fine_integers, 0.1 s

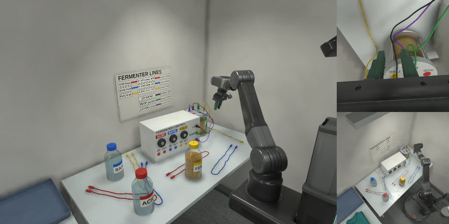R 626 -428 1027, 26 -4 -97, 15 99 0, 27. Base. Camera -224 863 1537, 70 -64 -33, -68 -73 -3
62633,-42832,102695,2208,28690,-298,2734,0,0,0

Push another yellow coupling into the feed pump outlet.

59741,-42074,102021,2324,30276,-157,2734,-10,1,0
